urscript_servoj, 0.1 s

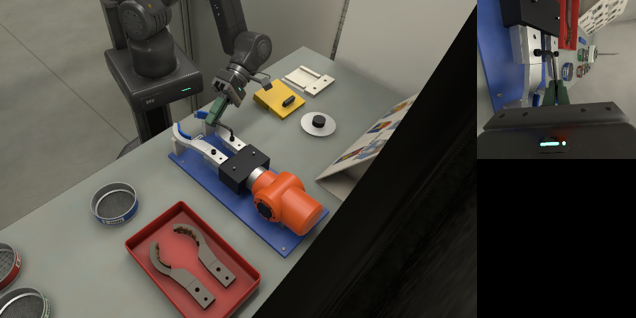R joints -30 42 120 -75 63 -110, 473 1 118, 37 -78 -50, 21 -46 86, 5. Torso joints 436. Base. Camera 1059 -277 723, -55 34 -76, 51 86 2
servoj([-0.5305, 0.7333, 2.0952, -1.3082, 1.0988, -1.9174])
rq_move(243)
set_torso([0.436])
set_base([0.000, 0.000, 0.0000])

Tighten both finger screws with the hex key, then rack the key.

servoj([-0.5422, 0.7414, 2.0721, -1.2585, 1.1174, -1.9299])
rq_move(255)
set_base([0.000, 0.000, 0.0001])
